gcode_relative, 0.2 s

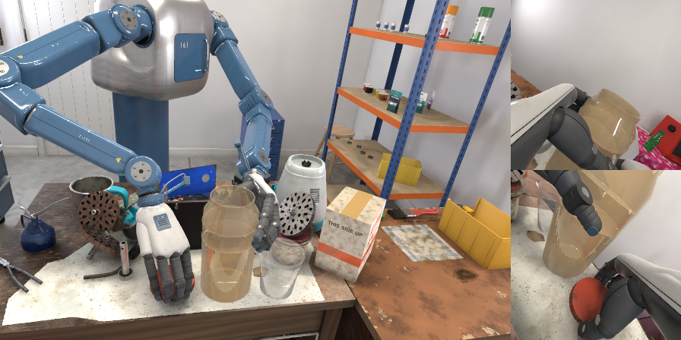R 666 -595 786, 0 0 -100, 93 -38 0, 104, tips 21 6 177, 30 132 178, 6 131 178, -18 128 173, -38 128 155. L 781 -504 947, -4 -94 -35, -99 10 -13, 136, tips 22 16 175, 30 -150 176, 6 -139 178, -18 -139 172, -40 -140 150. Camera 1169 -1088 1436, -46 78 -43, 83 54 10

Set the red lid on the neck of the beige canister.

T1 G91 G1 X0.0 Y0.0 Z0.0 A0.0 B0.0 C0.0 S88.6
T1 M100 (thumb) -0.2 3.0 -0.5
T1 M100 (index) -0.7 -4.1 -1.0
T1 M100 (middle) -0.1 -3.4 -0.9
T2 G91 G1 X0.0 Y0.0 Z0.0 A0.0 B0.0 C0.0 S109.0
T2 M100 (thumb) 0.3 -24.0 4.0
T2 M100 (index) -0.8 13.0 2.7
T2 M100 (middle) 0.0 7.1 -0.2
T2 M100 (ring) 0.0 1.1 -0.2
